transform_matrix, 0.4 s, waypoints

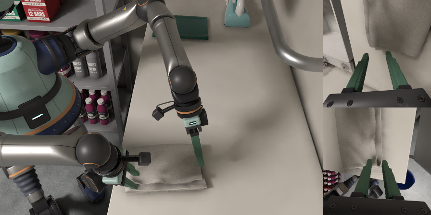R 541 96 982, 0 36 -93, 68 -69 -26, 23. L 602 272 989, 44 -7 -89, -73 55 -41, 39. Camera 882 -99 1692, -51 43 -74, 65 76 0
right matrix: 0.736 0.677 0.004 0.541 0.631 -0.689 0.358 0.096 0.245 -0.261 -0.934 0.982; gripper: 0.023
left matrix: -0.520 -0.731 0.442 0.602 -0.833 0.547 -0.075 0.272 -0.187 -0.407 -0.894 0.989; gripper: 0.039

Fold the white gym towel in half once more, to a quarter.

right matrix: 0.571 0.817 0.084 0.521 0.726 -0.550 0.412 0.111 0.383 -0.174 -0.907 0.997; gripper: 0.018
left matrix: -0.537 -0.769 0.347 0.552 -0.831 0.554 -0.058 0.307 -0.147 -0.319 -0.936 1.053; gripper: 0.051
